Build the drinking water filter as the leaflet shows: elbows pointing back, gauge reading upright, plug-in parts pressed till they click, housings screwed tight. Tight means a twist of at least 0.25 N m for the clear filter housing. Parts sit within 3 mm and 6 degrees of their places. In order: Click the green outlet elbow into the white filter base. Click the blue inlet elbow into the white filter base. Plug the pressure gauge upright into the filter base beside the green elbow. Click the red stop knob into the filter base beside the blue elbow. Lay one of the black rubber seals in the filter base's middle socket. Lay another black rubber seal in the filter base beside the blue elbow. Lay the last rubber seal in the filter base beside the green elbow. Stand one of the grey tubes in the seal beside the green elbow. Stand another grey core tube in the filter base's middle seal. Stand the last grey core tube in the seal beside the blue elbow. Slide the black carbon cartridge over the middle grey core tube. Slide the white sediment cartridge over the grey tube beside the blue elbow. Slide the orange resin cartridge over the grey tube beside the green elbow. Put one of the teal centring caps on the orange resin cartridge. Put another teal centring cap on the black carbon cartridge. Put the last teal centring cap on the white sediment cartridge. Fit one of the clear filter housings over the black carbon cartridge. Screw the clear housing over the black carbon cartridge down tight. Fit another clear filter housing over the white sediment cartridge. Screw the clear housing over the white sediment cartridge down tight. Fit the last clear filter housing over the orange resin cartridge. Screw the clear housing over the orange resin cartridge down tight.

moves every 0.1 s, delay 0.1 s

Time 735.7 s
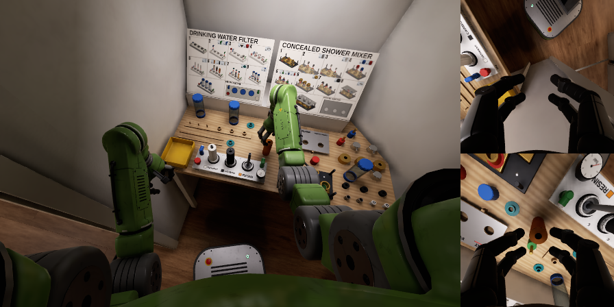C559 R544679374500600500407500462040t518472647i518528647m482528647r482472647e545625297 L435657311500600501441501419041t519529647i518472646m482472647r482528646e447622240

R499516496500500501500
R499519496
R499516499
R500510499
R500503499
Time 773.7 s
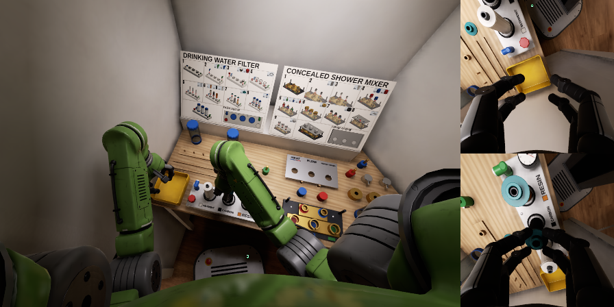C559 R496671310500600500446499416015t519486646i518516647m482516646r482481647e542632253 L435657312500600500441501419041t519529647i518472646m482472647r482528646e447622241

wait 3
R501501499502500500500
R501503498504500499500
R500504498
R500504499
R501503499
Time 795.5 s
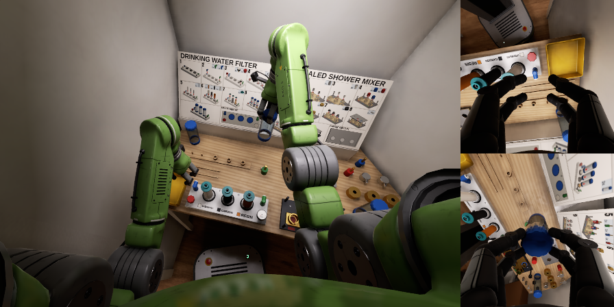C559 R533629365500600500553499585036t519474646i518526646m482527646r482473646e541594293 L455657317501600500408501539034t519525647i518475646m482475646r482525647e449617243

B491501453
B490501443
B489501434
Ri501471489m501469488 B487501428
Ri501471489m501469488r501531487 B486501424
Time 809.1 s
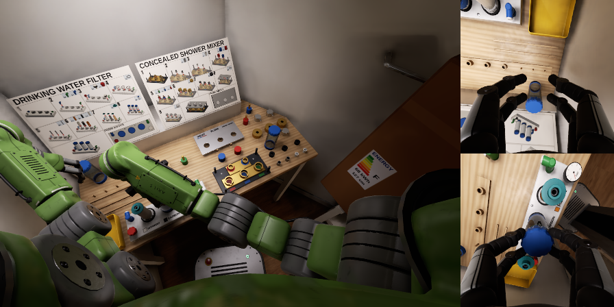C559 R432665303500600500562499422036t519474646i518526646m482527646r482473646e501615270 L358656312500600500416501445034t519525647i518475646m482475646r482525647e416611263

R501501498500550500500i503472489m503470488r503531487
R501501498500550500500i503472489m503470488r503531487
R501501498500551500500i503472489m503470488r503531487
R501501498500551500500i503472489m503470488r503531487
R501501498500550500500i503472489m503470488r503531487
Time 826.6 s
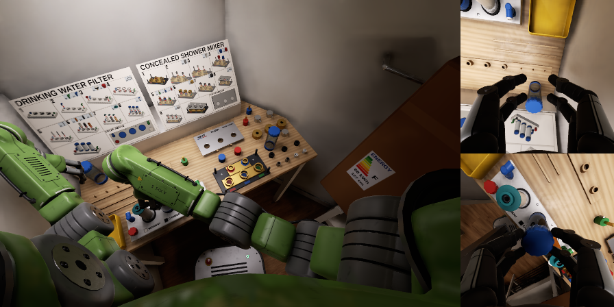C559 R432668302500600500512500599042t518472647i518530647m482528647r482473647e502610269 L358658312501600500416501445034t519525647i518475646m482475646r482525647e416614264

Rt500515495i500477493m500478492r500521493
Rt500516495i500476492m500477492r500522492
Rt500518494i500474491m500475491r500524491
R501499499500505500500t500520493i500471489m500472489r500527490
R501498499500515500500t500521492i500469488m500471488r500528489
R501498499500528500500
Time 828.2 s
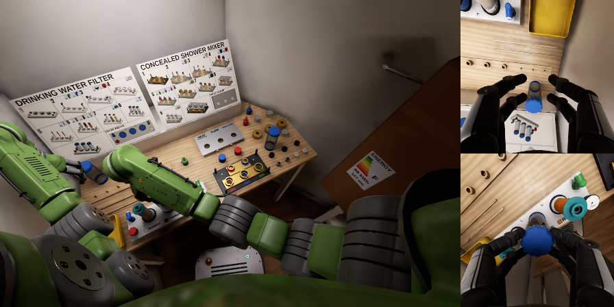C559 R432669303500600500595500469038t519473646i518528646m482526646r482474646e502617270 L358658312501600500416501445034t519525647i518475646m482475646r482525647e416614264

R502499499500550500500
R502499499500550499500
R503499499500550499500
R503499499500550500500
R502499499500550500500
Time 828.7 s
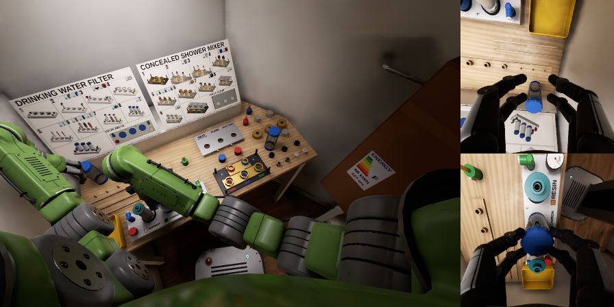C559 R432669303500600500533500405038t519473646i518528646m482526646r482474646e502620270 L358658312501600500416501445034t519525647i518475646m482475646r482525647e416614263

R502499499500551500500
R503498498500551500500
R503498498500550500500
R502499498500550500500
R502499498500550500500
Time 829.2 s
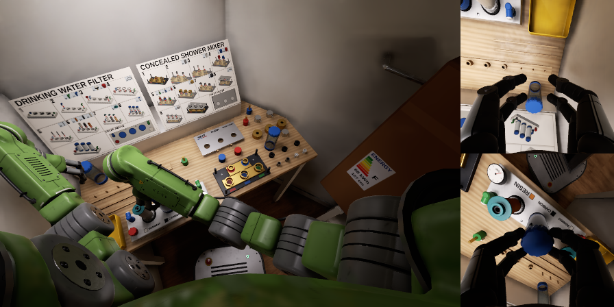C559 R433669303500600500444500417038t519473646i518528646m482526646r482474646e501623270 L358658312501600500416501445034t519525647i518475646m482475646r482525647e416614263

R503499498500550500500t499520493i501470488m501472489r501528489
R503499497500550500500
R502498497500550500500i501469488m501471489r501528489
R502499497500550501500i501470488m501471489r501528489
R502499498500551501500i501470488m501472489r501528489
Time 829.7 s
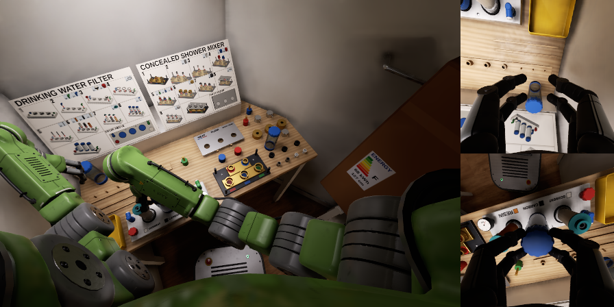C559 R433669302500600500400500494038t519473646i518528646m482526646r482474646e501625269 L358658311501600500416501445034t519525647i518475646m482475646r482525647e416614263

R501499498500551500500i501470488m501471489r501528489
R501499498500550500500i501469488m501471489r501528489
R501499498500544500500i501470488m501471489r501528489
R501499498500535501500i502470488m502471489r502528489
R501498498500522501500i502470488m502472489r502528489
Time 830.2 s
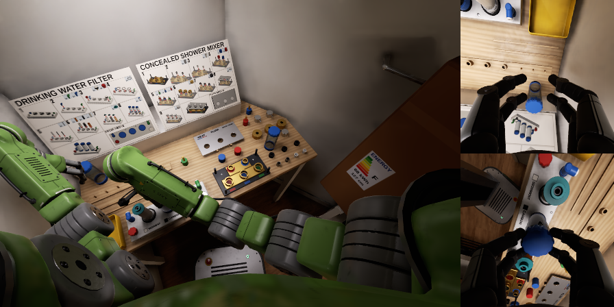C559 R432669302500600500431500573038t519473646i518528646m482526646r482474646e500626270 L358658312501600500416501445034t519525647i518475646m482475646r482525647e416614263

R501498498500510500500i502470488m502472489r502528489
Ri502470488m502471489r502528489
Ri502470488m502471489r502528489
Ri502470488m502471489r502528489
Ri502470488m502471489r502528489
Ri502470488m502471489r502528489
Rt499520493i502470488m502471489r502528489
Ri502470488m502471489r502528489
Rt499510497i501484496m501485496r501515496
Rt501500500i500499500m500499500r500501500
Rt500499500i500501500m500501500r500499500
Rt500499500i500501500m500501500r500499500
Rt500498500i500501500m500501500r500498500
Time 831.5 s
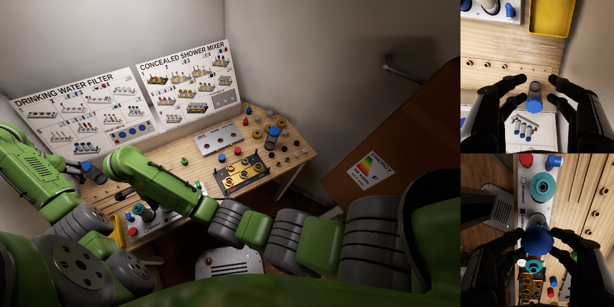C559 R432669302500600500442500582044t519471646i518530646m482529646r482472646e500626270 L358658312501600500416501445034t519525647i518475646m482475646r482525647e416614263

Rt500498500i500502500m500502500r500498500
Rt500494500i500505500m500506500r500493500
Ri500505500m500507500r500492500
Ri500503500m500505500r500495500
Rm500502500
R501500500500494500500
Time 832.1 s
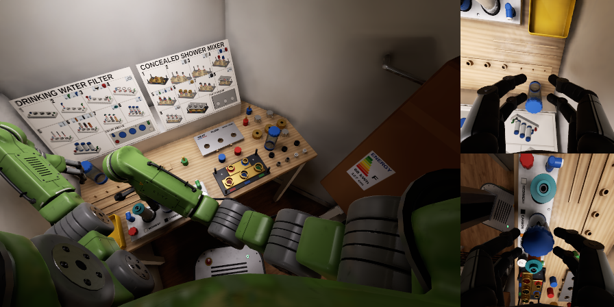C559 R432669302500600500442500581054t519465646i518535646m482536646r482465646e500626270 L358658312501600500416501445034t519525647i518475646m482475646r482525647e416614264

R501499500500484500500
R501499499500471500500
R502499498500459500500
R502499498500451500500
R501499499500448500500
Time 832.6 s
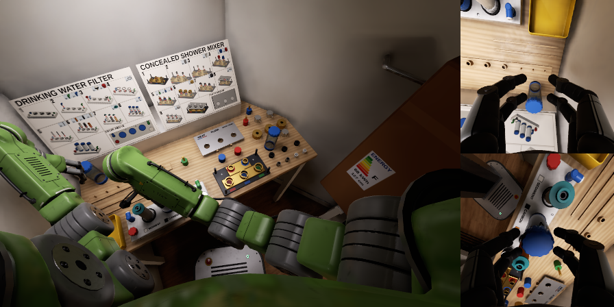C559 R433669302500600500407500536054t519465646i518535646m482536646r482465646e500625270 L358658312501600500416501445034t519525647i518475646m482475646r482525647e416614264

R501499500500447501500
R502500500500448500500
R502499499500448500500
R501499499500448500500
R501499499500448500500
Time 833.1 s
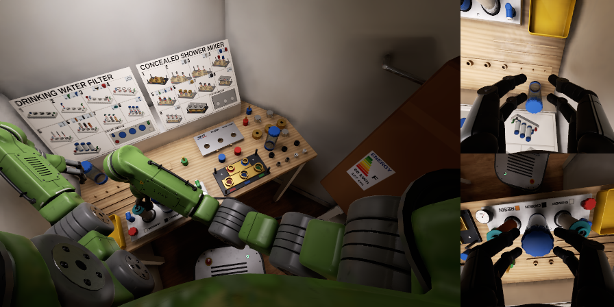C559 R433669303500600499417500444054t519465646i518535646m482536646r482465646e501624270 L358658312501600500416501445034t519525647i518475646m482475646r482525647e416614264

R501499499500448500500
R501499499500448500500
R502499499500448500500
R502499499500448500500
R501499499500447500500
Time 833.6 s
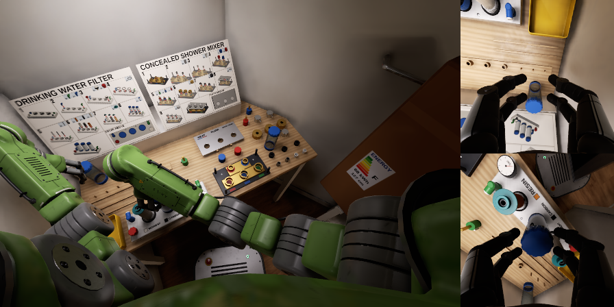C559 R433669303500600499498499400054t519465646i518535646m482536646r482465646e501621270 L358658312501600500416501445034t519525647i518475646m482475646r482525647e416614264

R501499499500447500500
R501499499500448501500
R501499499500454501500
R501499499500464500500
R501499499501477500500
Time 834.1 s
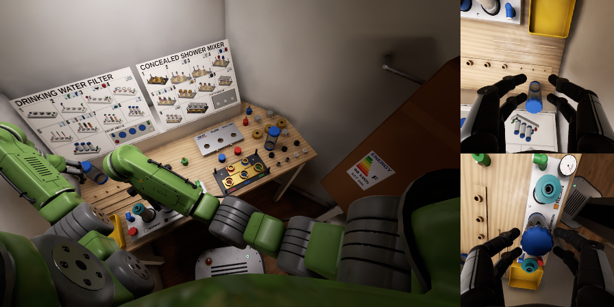C559 R432669303501600499575499433054t519465646i518535646m482536646r482465646e501619270 L358658312501600500416501445034t519525647i518475646m482475646r482525647e416614264

R501499499501490500500
R501500499500497500500
hold
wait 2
Rt499505500i500495500m500495500r500505500
R502499499t499510500i500489500m500489500r500511500
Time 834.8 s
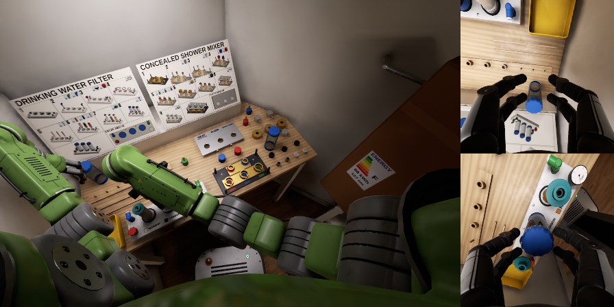C559 R432669303501600500581499441054t519465646i518535646m482536646r482465646e501618270 L358658312501600500416501445034t519525647i518475646m482475646r482525647e416614264

Rt499511500i500489500m500488500r500512500
Rt500502500i500496499m500495499r500504499
Rt500509498i500485496m500486496r500515496
Rt500518494i500474491m500474491r500526491
Rt500521493i500470489m500471489r500530489
Rt500521492i500470488m500470488r500531488
R501499499500506500500
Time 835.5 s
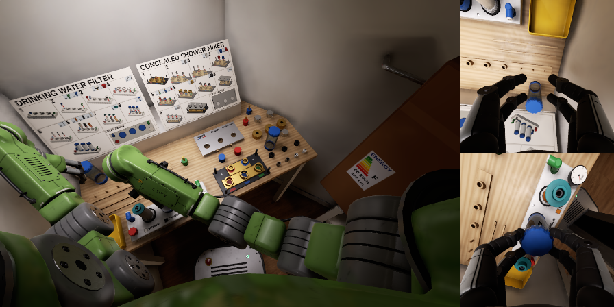C559 R432669303501600500581499441038t519473646i518527646m482527646r482473646e501619270 L358658312501600500416501445034t519525647i518475646m482475646r482525647e416614264

R501499499500515500500
R501498499500527500500t500517494i500474490m500474491r500526490
R501498499500539500500t499513496i500480493m500480494r500521493
R501498499501546500500t499514496i500478493m500479493r500522493
R501498499501548500500t499517494i500475491m500475491r500526491
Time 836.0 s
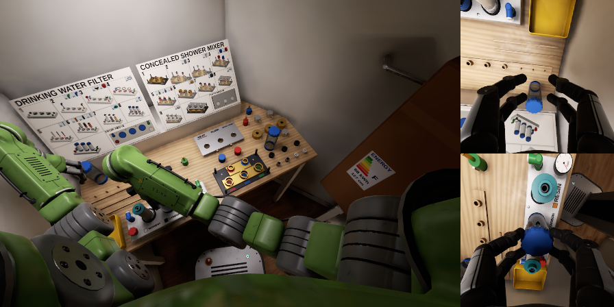C559 R432669303501600499546499411038t519473646i518527646m482527646r482473646e501620270 L358658312501600500416501445034t519525647i518475646m482475646r482525647e416614263

R501498499500548501500t500519493i500471489m500472489r500529489
R501499499500548501500t500521492i500470488m500471488r500530488
R501499499500548500500
R501498498500548500500
R501498498500548500500
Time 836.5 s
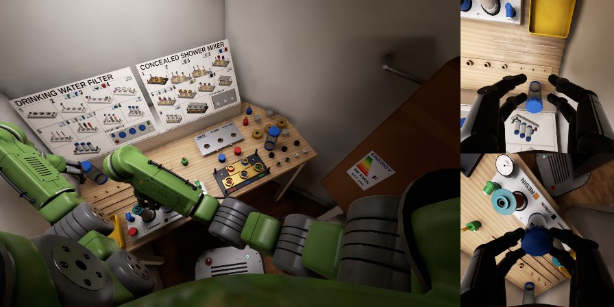C559 R432669303500600499461499408037t519473646i518527646m482527646r482473646e501623270 L358658312501600500416501445034t519525647i518475646m482475646r482525647e416614263

R501498499500549500500
R501498499500549500500
R502498498500548500500
R502498498500548500500
R501498499500548500500
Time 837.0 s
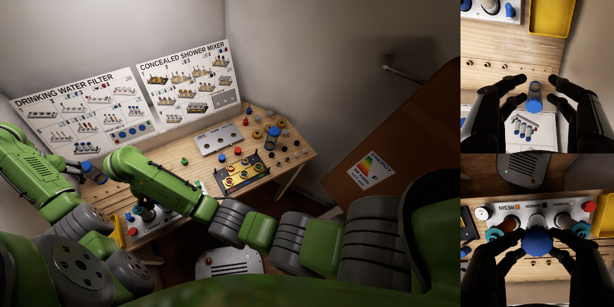C559 R433669302500600500404500472037t519473646i518527646m482527646r482473646e501625270 L358658312501600500416501445034t519525647i518475646m482475646r482525647e416614263

R501498499500548500500
R501498499500548500500
R501498499500543500500
R501498499500534500500
R501498499500522500500
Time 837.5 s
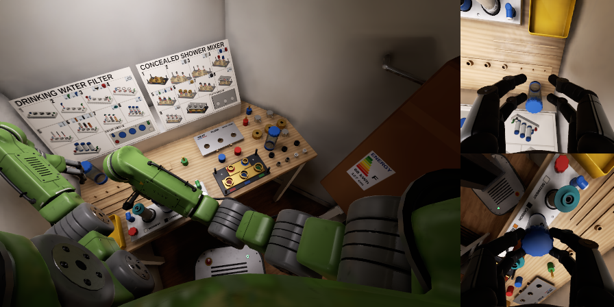C559 R432669302500600500415500552037t519473646i518526646m482527646r482473646e500626270 L358658312501600500416501445034t519525647i518475646m482475646r482525647e416614263

hold
hold
hold
hold
hold
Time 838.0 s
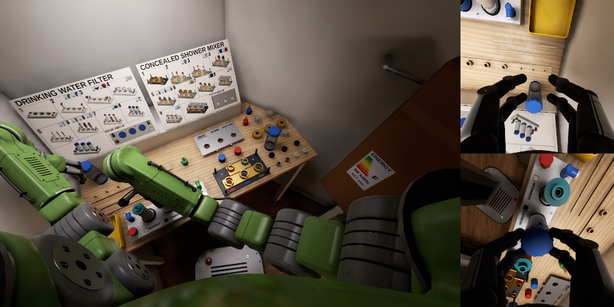C559 R432669302500600500421500561037t519473646i518526646m482527646r482473646e500626270 L358658312501600500416501445034t519525647i518475646m482475646r482525647e416614263

hold
hold
R501497499
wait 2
Rt500511497i500485496m500485496r500516496 Lt500506500i500494500m500494500r500506500
Rt500501500i500499500m500499500r500501500 Lt500511500i500489500m500489500r500511500
Rt500499500i500501500m500501500r500499500 Lt500511500i500489500m500489500r500511500
Rt500499500i500501500m500501500r500499500 Lt500506500
R501498499500502500500t500499500i500502500m500501500r500499500
Rt500498500i500502500m500502500r500498500
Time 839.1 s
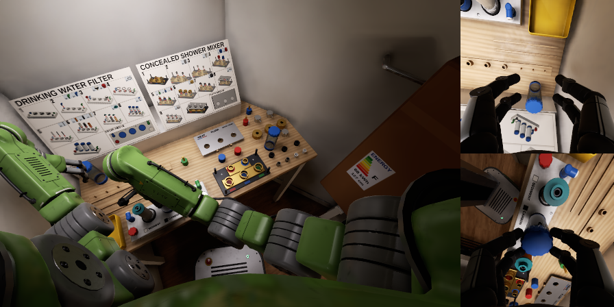C559 R432669302500600500422500562043t519470646i518529646m482529646r482470647e500626270 L358658312501600500416501445057t519537647i518464646m482463646r482537647e416614263

Rt500493500i500509500m500507500r500492500
Rt500492500m500507500r500491499
Rt500495500i500506500r500494500
Rr500498500
L500499502500498500500
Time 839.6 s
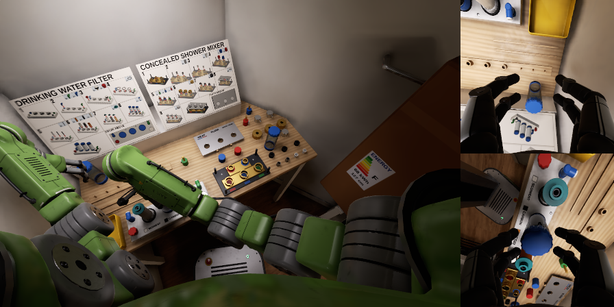C559 R432669302500600500422500563059t519462646i518537646m482536646r482462647e500626270 L358658312501600500416501445057t519537647i518463646m482463646r482537647e416614264

Rm500501500r500501500 L497501508500496500500
R501495499 L492503516500492500500
R501488499 L487505525501487500500
R506480500 L483506531501483501500
R514472502500499500500 L481508535500481501500
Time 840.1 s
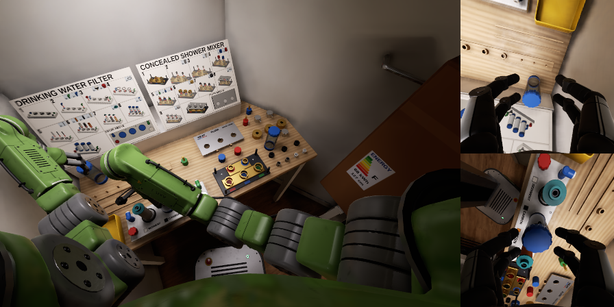C559 R433664302499600500422500563059t519463646i518537646m482537646r482462647e500625271 L352661322501600500428501431057t519537647i518463646m482463646r482537647e409612272

R527472505500498500500 L482511534501481501500
R542478509500497500500 L485515530501483501500
R553487512500496499500 L490517521501488501500
R557494513500496499500 L495517510502493501500
R557499513500496499500 L499513502
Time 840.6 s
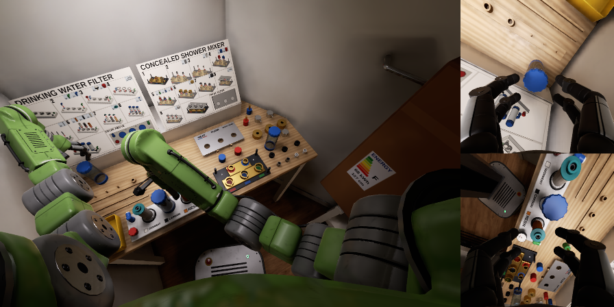C559 R454654307498600501419498559059t519463646i518537646m482537646r482463647e515621268 L345669335501600500447501415057t519537647i518463646m482463646r482537647e400607282

R557502514500495498500
R556503514500495498500
R556504515499496499500 L500500499500500501500
R556504515500496499500 L501500499
R557504515500496498500
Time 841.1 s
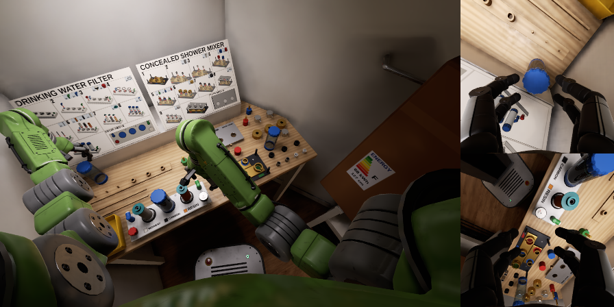C559 R482656316498600500414498552059t519463646i518537646m482537646r482463647e532622263 L344671335500600501448501415057t519537647i518463646m482463646r482537647e400608282

R557503514500495498500
R557503514500495499500
R554502514500496499500
R549501513500496499500
R540501511
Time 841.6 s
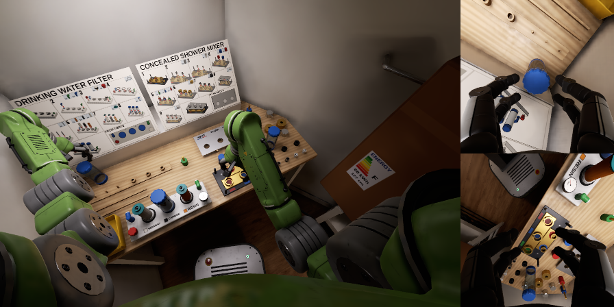C559 R510657324498600500411499545059t519463646i518537646m482537646r482463647e541621259 L344671335500600501448501415057t519537647i518463646m482463646r482537647e400608282

R529501507500498499500
R518501504
R508500501
hold
hold
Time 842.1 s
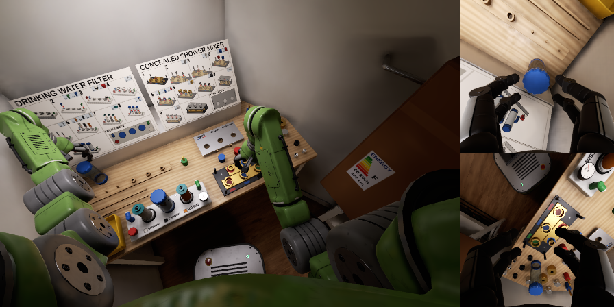C559 R518657326499600500410499543059t519463646i518537646m482537646r482463647e543621258 L344671335500600501448501415057t519537647i518463646m482463646r482537647e400608282

hold
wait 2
R502500499
R502501500
hold
R501500499
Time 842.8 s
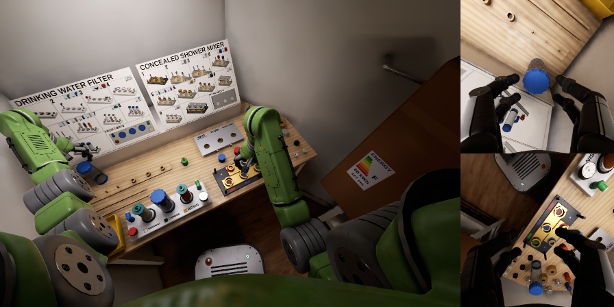C559 R518658326499600500410500543059t519463646i518537646m482537646r482463647e543621258 L344671335500600501448501415057t519537647i518463646m482463646r482537647e400608282

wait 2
R501500499 L502505499e500508501
L502511500e500509501
L502514500e500506501
L501512499e500501501
L502508498
